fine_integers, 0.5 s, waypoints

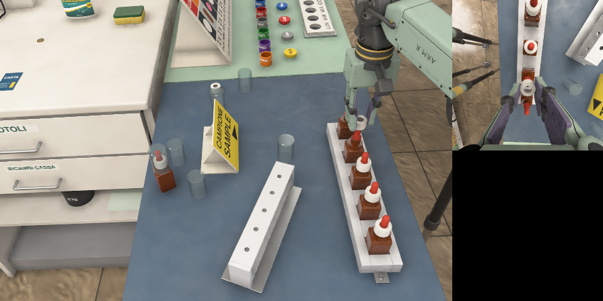R 465 4 145, 0 0 -100, 100 4 0, 25. Base. Camera 697 639 715, 5 -70 -71, -100 1 -8
46502,424,14467,-21719,-22691,45,2538,0,0,0

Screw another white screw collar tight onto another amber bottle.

46554,401,12356,-21723,-22697,50,2309,4,-2,0
